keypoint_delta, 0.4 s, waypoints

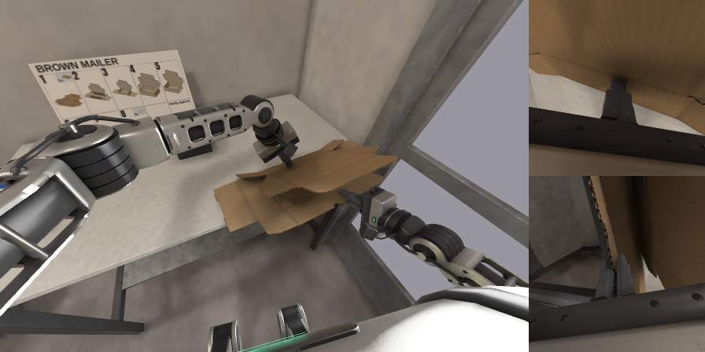R 229 408 298, -44 37 82, -18 -93 32, 3. L 74 376 403, 44 88 18, -83 47 -29, 0. Base. Head -12 48. Camera 1278, 0 74 67, 100 0 0

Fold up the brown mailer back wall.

R497503505495494500497502497 L513519496503500496503500496 E502499
